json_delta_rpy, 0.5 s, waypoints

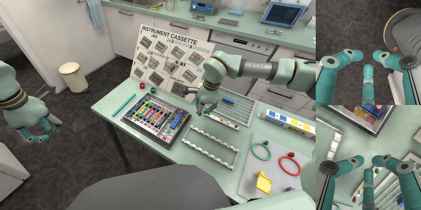R 464 -291 59, 0 0 -100, 70 -72 0, 17, tips 0 -17 147, 14 8 146, -14 9 147. L 419 290 144, 0 -1 -100, -4 -100 1, 20, tips 0 18 146, 16 -9 147, -15 -9 147. Base. Head -11 49. Camera 103 -16 567, 65 -13 -75, -20 -98 0

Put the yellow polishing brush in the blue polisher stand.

{"right": {"position": {"x": -31.4, "y": -74.9, "z": -3.6}, "rotation": {"roll": -0.1, "pitch": 0.1, "yaw": 0.0}, "grip": 0.13, "thumb": {"thumb_x": 0.0, "thumb_y": -0.6, "thumb_z": 0.0}, "index": {"index_x": 0.6, "index_y": 0.5, "index_z": 0.5}, "middle": {"middle_x": -1.0, "middle_y": 0.0, "middle_z": 0.0}}, "left": {"position": {"x": 0.0, "y": -0.1, "z": -0.1}, "thumb": {"thumb_x": 0.0, "thumb_y": 0.9, "thumb_z": 0.6}, "index": {"index_x": -0.7, "index_y": 0.3, "index_z": -0.4}, "middle": {"middle_x": -0.1, "middle_y": 0.0, "middle_z": 0.0}}}
